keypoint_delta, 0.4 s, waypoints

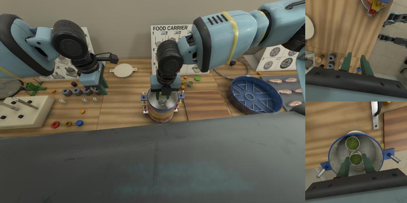R 47 400 254, 0 100 0, 100 0 6, 37. L -208 357 266, 1 100 0, 10 0 -100, 27. Base. Head -6 60. Camera 559, 0 87 50, 100 0 0

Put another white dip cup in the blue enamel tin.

R500506500505500500495500500 L500500500 B499500500 E501500
